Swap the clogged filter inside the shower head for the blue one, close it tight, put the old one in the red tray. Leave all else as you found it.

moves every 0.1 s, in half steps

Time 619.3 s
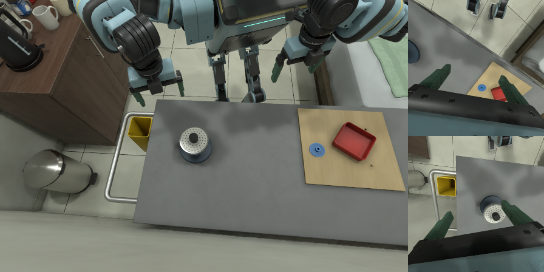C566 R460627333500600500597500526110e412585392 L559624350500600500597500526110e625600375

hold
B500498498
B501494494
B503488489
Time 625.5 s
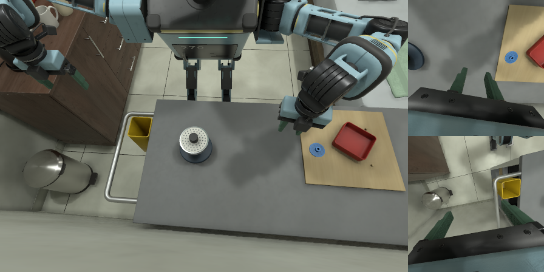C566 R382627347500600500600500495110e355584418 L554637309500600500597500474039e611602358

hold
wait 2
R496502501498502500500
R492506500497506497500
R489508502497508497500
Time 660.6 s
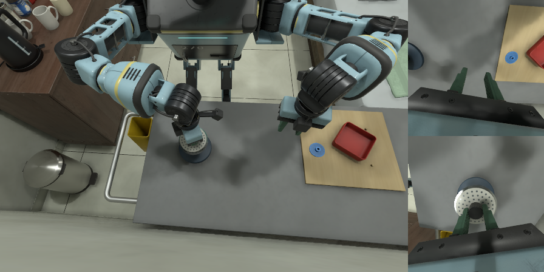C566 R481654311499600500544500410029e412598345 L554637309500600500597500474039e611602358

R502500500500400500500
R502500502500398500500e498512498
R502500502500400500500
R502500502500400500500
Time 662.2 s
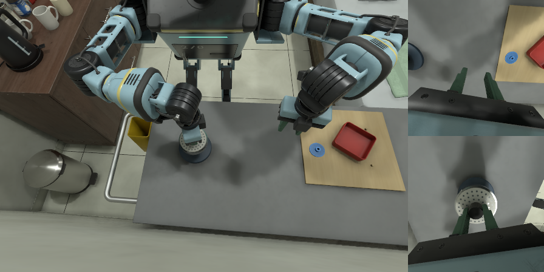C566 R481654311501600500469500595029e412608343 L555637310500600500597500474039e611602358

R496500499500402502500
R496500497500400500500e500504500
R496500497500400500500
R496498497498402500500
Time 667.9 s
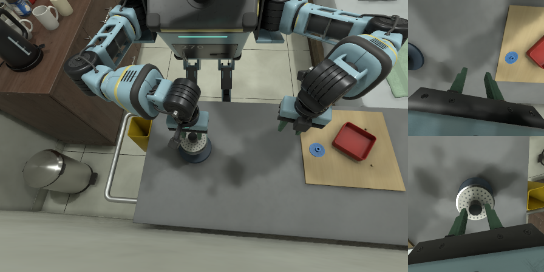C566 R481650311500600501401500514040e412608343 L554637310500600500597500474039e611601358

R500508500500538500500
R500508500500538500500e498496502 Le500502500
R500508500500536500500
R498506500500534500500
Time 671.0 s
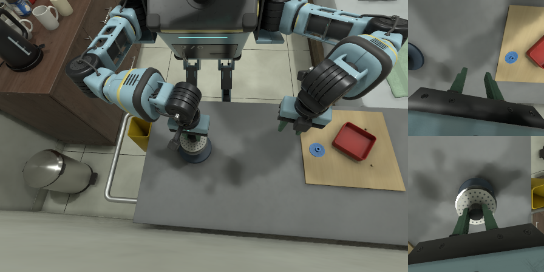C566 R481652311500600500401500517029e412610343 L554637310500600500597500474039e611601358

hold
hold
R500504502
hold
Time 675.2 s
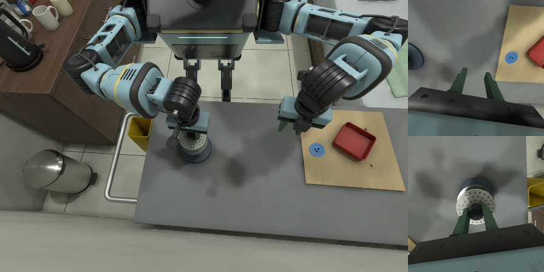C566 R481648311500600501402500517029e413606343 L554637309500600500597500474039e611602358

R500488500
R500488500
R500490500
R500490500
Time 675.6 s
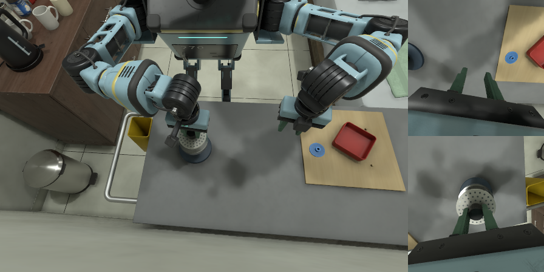C566 R481645311500600501402500517029e413605343 L554637309500600500597500474039e611602358

R500490500
R500492500
hold
R502498502
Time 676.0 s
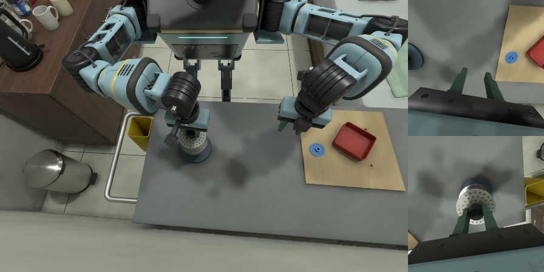C566 R481644311500600501402500517029e413604343 L554637309500600500597500474039e611602358

hold
R500498500
hold
hold
R486500499
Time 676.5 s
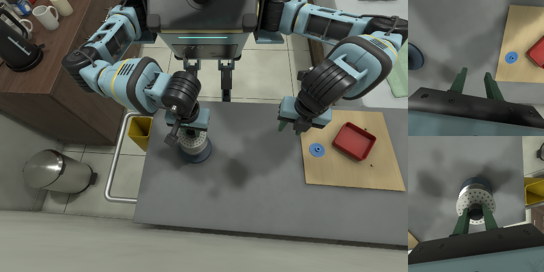C566 R481644311500600501401500517029e413604343 L554637309500600500597500474039e611602358

R470498498
R454498496
R442498496
R429496497
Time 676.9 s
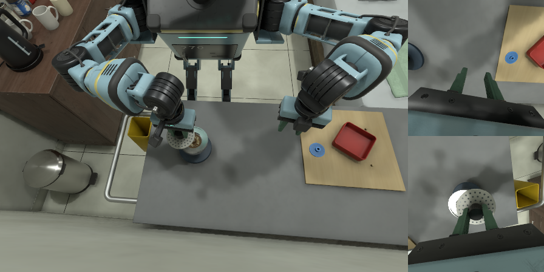C566 R470643310500600500402500517029e405605345 L554637309500600500597500474039e611602358

R421494498e436502523 L498500500
R419492495 L485500501
R422494494 L469502500500500500503
R420496493 L451502500
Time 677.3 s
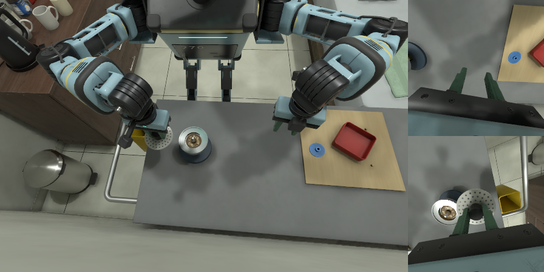C566 R452642309500600501402500517029e392606350 L550638309500600500597500474042e609601356

R417498495e444504531 L434500500500500500495
R417496495 L424500502
R419496495e452498533 L416500503500500500495
R421496496e455484538 L412502502
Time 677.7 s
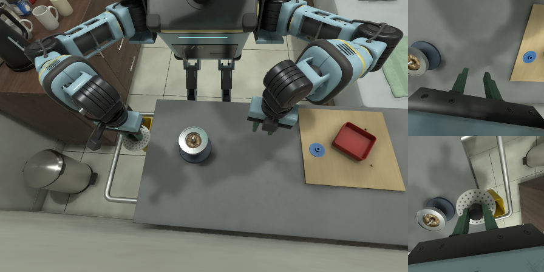C566 R434641308500600501401500517029e381607357 L533637310500600500597500474035e599599349

R423496496 L412502502
R427496495 L415500505e434488472
R432494492e469498528 L414496502
R440498493 L414500502
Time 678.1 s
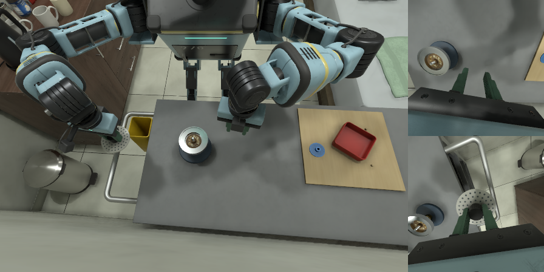C566 R419640307500600500402500517029e373606364 L513637310500600500597500474035e584597343

R452498496 L414502502500500500496
R465500499 L414502502
R478496499 L414500502
R487498501 L420508503
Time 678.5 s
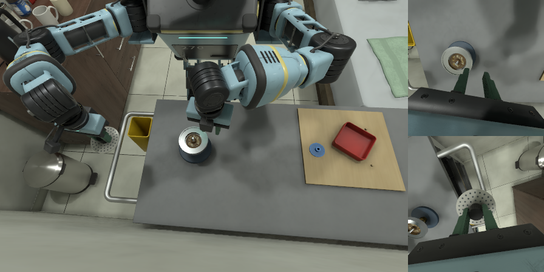C566 R412640306500600501402500517029e370606367 L494638311500600500597500474031e567595338

L430516502
L445524501
L459530500
L471528500500500502503
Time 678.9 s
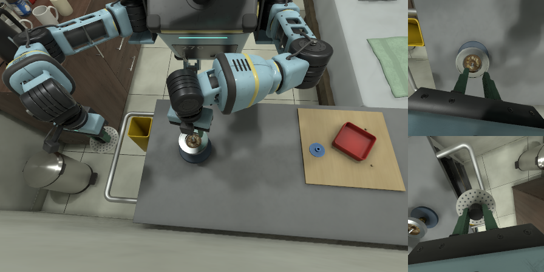C566 R412640307500600501402500517029e369606367 L483643311500600500597500474031e555598337

L482522500
L490512500500500500496
hold
hold
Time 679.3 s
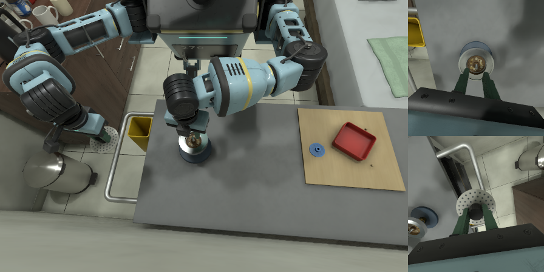C566 R412640307500600501402500517029e369606367 L481646311500600500597500474030e553599336

hold
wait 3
L500502500500500502496
L500508500
L500514500e502498500
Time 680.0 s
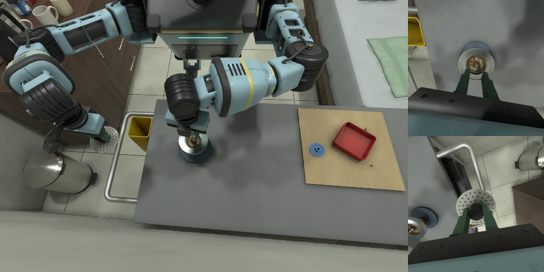C566 R412640307500600501402500517029e369606367 L481646311499600500597501474026e554600336

L500518502
L500520500
L500524498
L500526498
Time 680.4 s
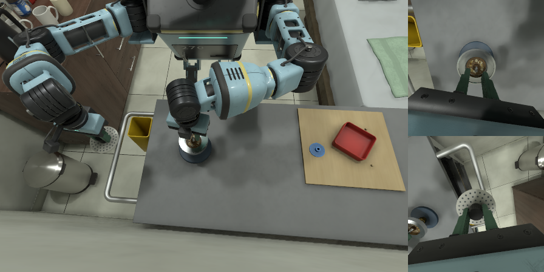C566 R412640307500600501402500517029e369606367 L481651311499600500597501474026e554601336

L502526500
L502524500
L500520502
L500518502
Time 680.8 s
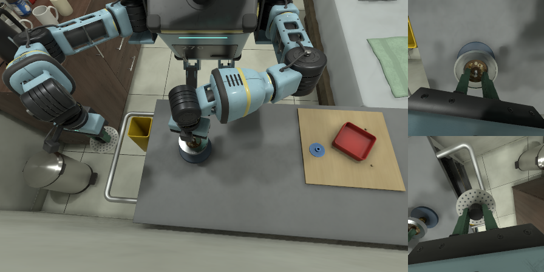C566 R412640307500600501402500517029e369606367 L481656311499600500597501474026e555604335

L500514500
L500510498
L500508500
hold
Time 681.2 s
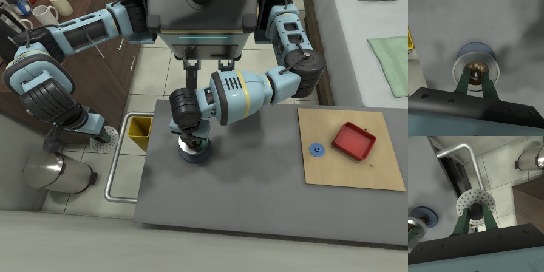C566 R412640307500600501402500517029e369606367 L481658311499600500597501474026e555605335

hold
hold
L500502500
L500504500500500500494
hold
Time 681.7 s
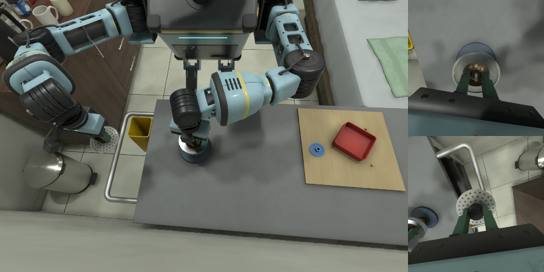C566 R412640307500600501402500517029e369606367 L481659311499600500597501474020e555605335

hold
L500500500500500500494
hold
L500500500500500500494
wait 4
L500498500
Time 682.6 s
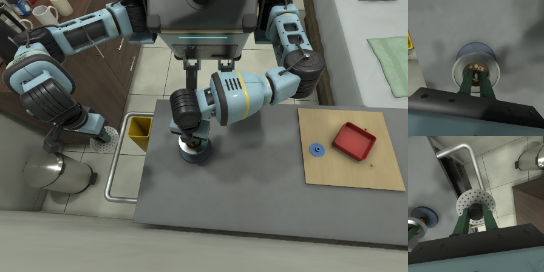C566 R412640307500600501402500517029e369606367 L481659311499600500597501474017e555605335

L500496500
L500494502
L500494502
L500494500
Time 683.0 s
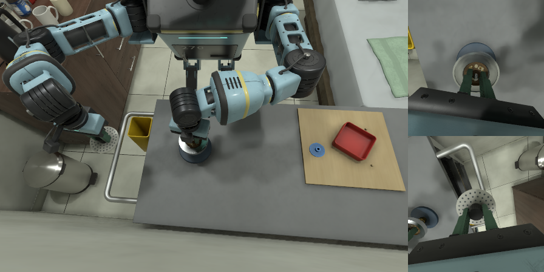C566 R412640307500600501402500517029e369606367 L481658311499600500597501474017e555605335

L500494500
L500494500
hold
L500496500
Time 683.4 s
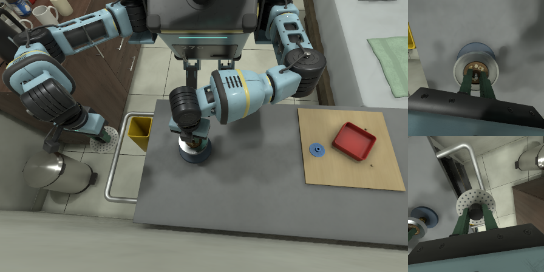C566 R412640307500600501402500517029e369606367 L481657311499600500597501474017e555604335

L500496500
L500494500
hold
L500498500
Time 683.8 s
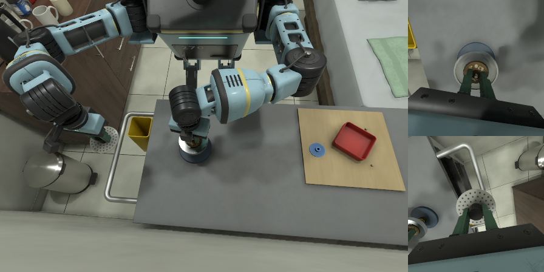C566 R412640307500600501402500517029e369606367 L481656311499600500597501474017e555604335

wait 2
L498494500
L498488500
L500484500
L502484500
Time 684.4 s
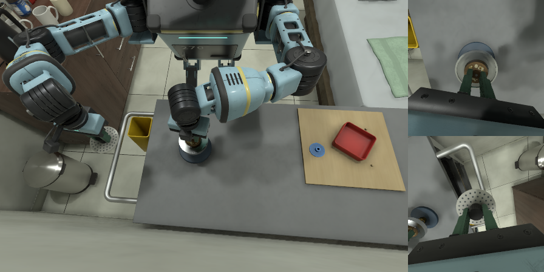C566 R412640307500600501402500517029e369606367 L481654311499600500597501474017e554603335

L502486500
L500486500
L500484500
L500482500
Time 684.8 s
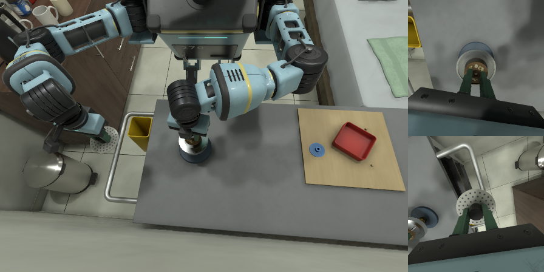C566 R412640307500600501402500517029e369606367 L481651311499600500597501474017e554601336

L502474500
L510468502
L540476502500498498500
L571490501500494498500
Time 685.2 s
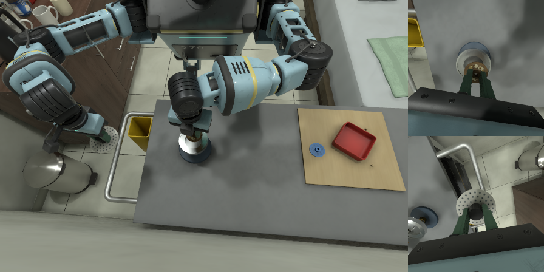C566 R411640307500600501402500517029e369606367 L485645312500600500597500474017e558599336

L592500501500488500500e588496510
L600506503500486500500
L605510504500484500500
L607510504500484500500
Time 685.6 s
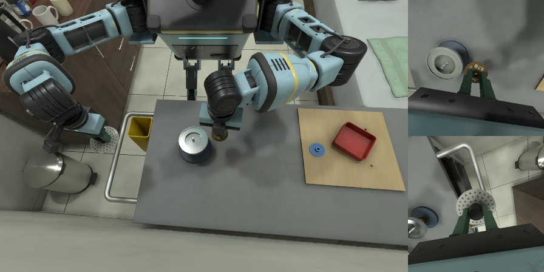C566 R412640307500600501402500517029e369607367 L506646312499600499599500485017e578599340

L606510502502484498500
L604510502502484498500e584508536
L602508501500486500500
L604504500500486500500
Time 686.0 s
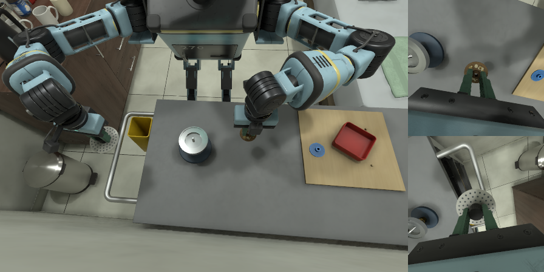C566 R412640307500600501402500517029e369606367 L529648312499600499600501496017e598602348

L604508502500484498500
L602510501500484498500e567512551
L602510501500486500500
L604508502500484500500
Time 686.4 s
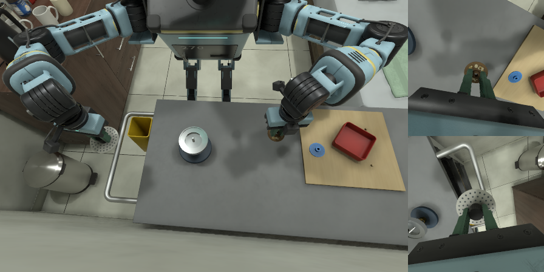C566 R412640307500600501402500517029e369607367 L552650313499600500600501508017e613606359

L604510503500484500500
L604512502500484498500
L602512501500486498500e542516554
L602512501500486500500
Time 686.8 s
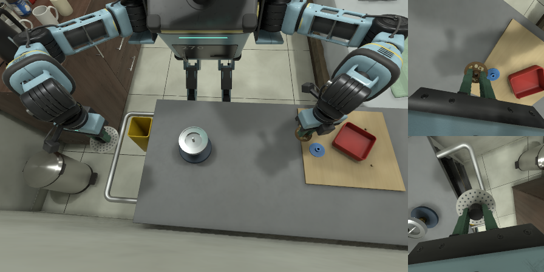C566 R412640307500600501402500517029e369606367 L575652313500600500598500519017e624610371

L602510499500484500500
L604510500500484498500
L602510499500484498500
L604510500500484500500
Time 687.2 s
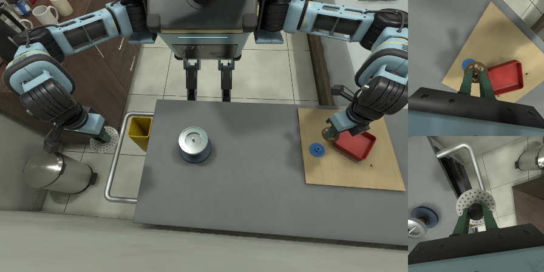C566 R412640307500600501402500517029e369606367 L598655313500600500595500531017e630614381

L604510500500484500500
L602514501500486500500
L587528504500490498500
L571542503498494498500
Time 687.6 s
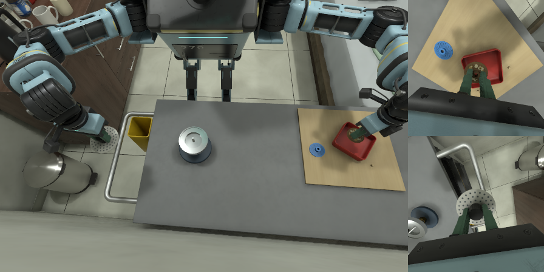C566 R412640307500600501402500517029e369606367 L619659313499600500591501541017e633617388

L541550500
Re500500502 L515554499500498500500e503504507
L502546498
L500530500
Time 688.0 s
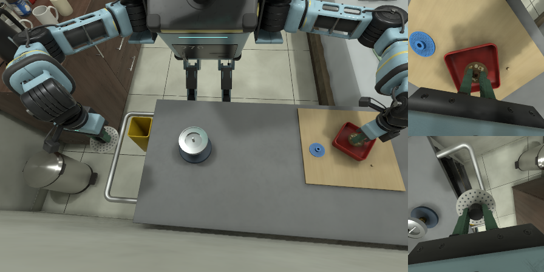C566 R412640307500600501402500517029e369606367 L625669313500600500591500542017e634618390

L500516502
hold
hold
L500502500
L500506500
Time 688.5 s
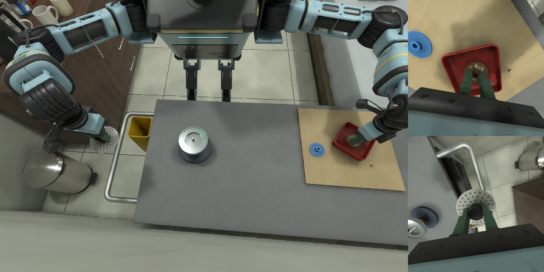C566 R412640307500600501402500517029e369606367 L625672313500600500591500542017e634619390

L500510500
L500512500
L500510500
L500506500500500500514
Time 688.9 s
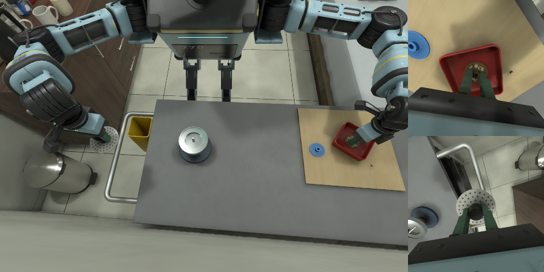C566 R412640307500600501402500517029e369606367 L625673313500600500591500542017e634619390

L500506500500500500513
hold
hold
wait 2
L500490500500502500500
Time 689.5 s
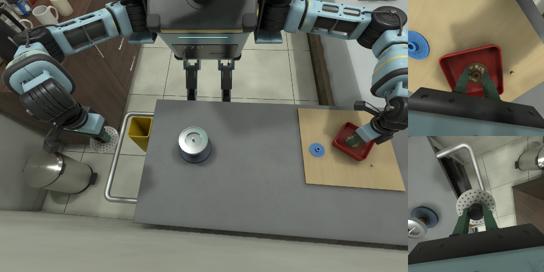C566 R412640307500600501402500517029e369606367 L625674313500600500591500542030e634619390

L500474500500504500500
L497456497500508500500
L487448495500510500500
L465456493500510500500
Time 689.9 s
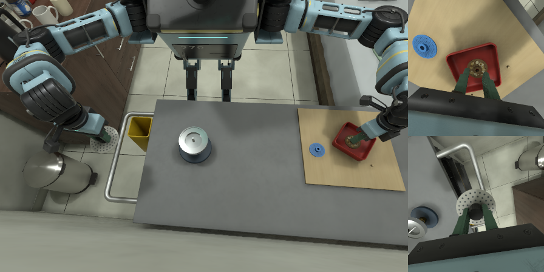C566 R412640307500600501402500517029e369606367 L624666313500600500593500537030e634618389

L443474490500510500500
L431490487500510500500
Re500500502 L427498487500512500500e488488471
L427502487500512500500
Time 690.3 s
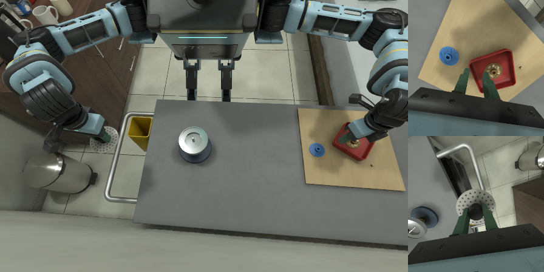C566 R412640307500600501402500517029e369606367 L610662310500600500596500529030e632616384

L426502484500512500500
L430508485500510500500
L439514489500510500500
L462526494500508500500
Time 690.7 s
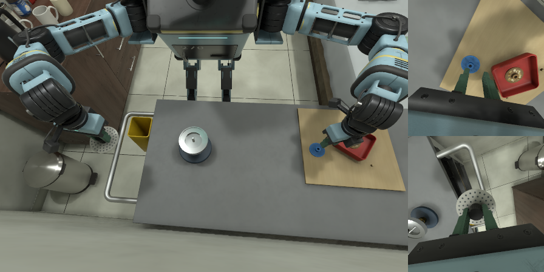C566 R412640307500600501402500517029e369606367 L595664308500600500598500522030e628615377

L484536499500508502500
L496534499
L500524500500504500500
L500512500
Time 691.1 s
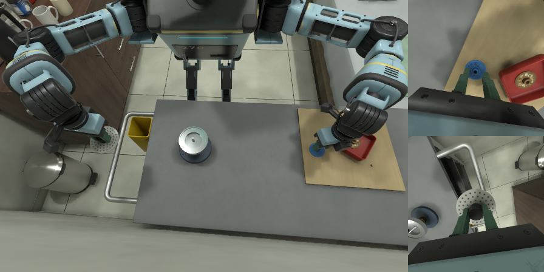C566 R412640307500600501402500517029e369606367 L593670307500600500598500518030e628617376

hold
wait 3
L502500500
hold
hold
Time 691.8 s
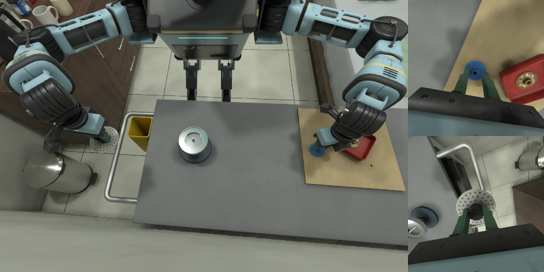C566 R412640307500600501402500517029e369606367 L593671307500600500599500517030e628617376

hold
L500504500500500500503
L500508500500500500496
L498512500
L498512498
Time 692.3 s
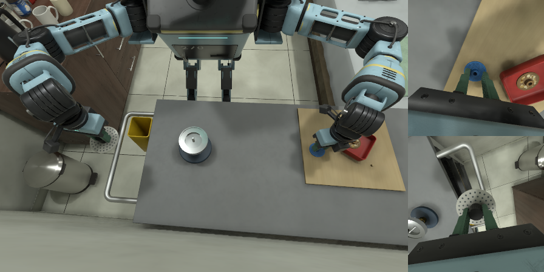C566 R412640307500600501402500517029e369606368 L593673307500600500599500517026e628618376

L498510498
L500508498
hold
hold
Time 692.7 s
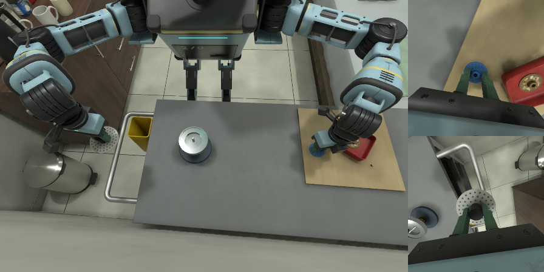C566 R412640307500600501402500517029e369606368 L593674307500600500599500517026e628618375

L500500500500500500494
hold
L500500500500500500494
hold
